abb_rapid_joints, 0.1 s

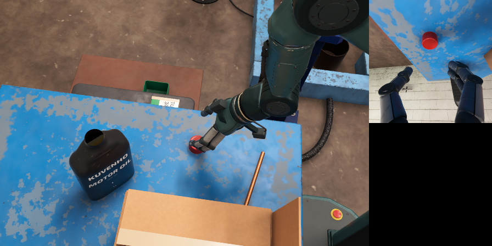R joints 17 -18 48 139 7 -41 -89, 524 -49 92, 55 -6 -83, 11 99 0, 66, tips 0 -41 122, 10 39 123, -10 39 123. Torso joints 931. Camera 533 369 842, 3 -49 -87, -99 -13 4
MoveAbsJ [16.7,-18.0,48.0,139.0,6.6,-40.6,-88.9], vmax, fine, tool0;
g_MoveTo 65.6;
Set_thumb [0.0,-40.9,122.4];
Set_index [9.7,39.1,123.3];
Set_middle [-9.7,39.1,123.3];
Set_torso [930.5];

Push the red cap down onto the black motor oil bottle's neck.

MoveAbsJ [16.5,-18.3,52.7,137.4,6.6,-44.1,-88.2], vmax, fine, tool0;
g_MoveTo 67.9;
Set_thumb [0.0,-41.7,122.3];
Set_index [9.7,40.7,123.3];
Set_middle [-9.7,40.7,123.3];
